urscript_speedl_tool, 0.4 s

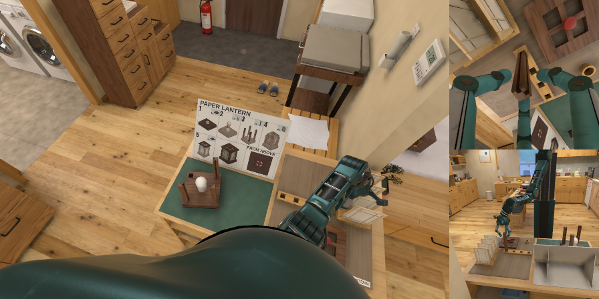R 428 770 310, 0 100 0, -98 0 -18, 42, tips 0 -29 153, 25 15 152, -25 15 153. Base. Camera 946, 0 83 56, 100 0 0

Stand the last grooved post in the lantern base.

speedl(in_tool([0.002, 0.000, 0.000, 0.00, 0.00, 0.00]), a=5)
rq_move(207)
set_thumb([0.000, 0.023, 0.000])
set_index([-0.020, -0.011, 0.000])
set_middle([0.019, -0.012, 0.000])
set_base([0.000, 0.000, 0.000])
